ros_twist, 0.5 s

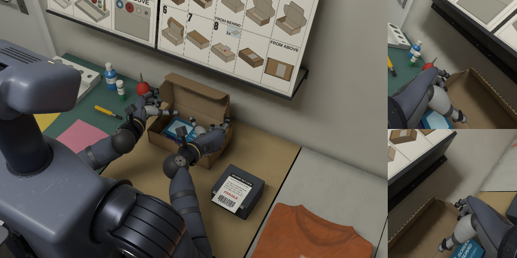R 589 -73 154, 84 50 -21, 51 -86 0, 68, tips 15 -12 123, 16 98 125, 6 43 74, -10 40 66, -21 39 59. L 590 87 155, 84 -51 -20, -52 -85 0, 69, tips 15 12 123, 15 -99 125, 7 -43 75, -10 -40 66, -21 -39 60. Base. Camera -189 -482 1135, 56 34 -76, 50 -87 -2

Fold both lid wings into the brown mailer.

right_twist: {linear: {x: -0.023, y: 0.012, z: 0.007}, angular: {x: 0.00, y: 0.01, z: 0.31}}
right_gripper: {position: 0.065}
right_thumb: {thumb_x: 0.000, thumb_y: 0.000, thumb_z: 0.000}
right_index: {index_x: 0.000, index_y: -0.004, index_z: 0.001}
right_middle: {middle_x: 0.000, middle_y: 0.000, middle_z: 0.000}
right_ring: {ring_x: 0.000, ring_y: 0.000, ring_z: 0.000}
right_little: {little_x: 0.000, little_y: 0.000, little_z: 0.000}
left_twist: {linear: {x: -0.023, y: -0.014, z: 0.004}, angular: {x: 0.00, y: 0.02, z: -0.32}}
left_gripper: {position: 0.066}
left_thumb: {thumb_x: 0.000, thumb_y: 0.000, thumb_z: 0.000}
left_index: {index_x: 0.000, index_y: 0.002, index_z: 0.000}
left_middle: {middle_x: 0.000, middle_y: 0.000, middle_z: 0.000}
left_ring: {ring_x: 0.000, ring_y: 0.000, ring_z: 0.000}
left_little: {little_x: 0.000, little_y: 0.000, little_z: 0.000}
cmd_vel: {linear: {x: 0.000, y: 0.000}, angular: {z: 0.000}}
